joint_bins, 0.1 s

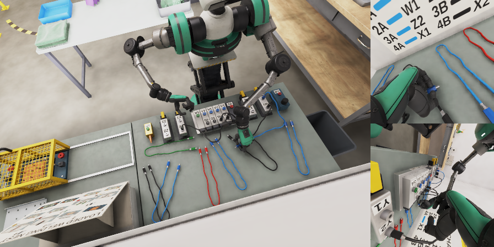R joints -52 54 39 132 -58 43 37, 371 -263 141, 86 23 -46, -26 97 0, 11, tips 18 29 106, 17 65 107, 7 43 74, -10 40 66, -21 39 59. L joints 67 13 -82 74 28 -67 85, 590 -41 17, 4 -17 -98, -98 -20 0, 2, tips 18 -34 106, 18 -58 108, 7 -45 62, -10 -43 56, -22 -42 51. Torso joints 283. Base. Camera 863 -331 992, -46 4 -89, 25 96 -9

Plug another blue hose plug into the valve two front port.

128 128 128 128 128 128 128 29 128 128 128 128 128 128 128 128 128 128 128 128 128 128 128 128 128 128 128 129 128 127 1 128 128 128 128 128 128 128 128 128 128 128 128 128 128 128 128 128 128 128
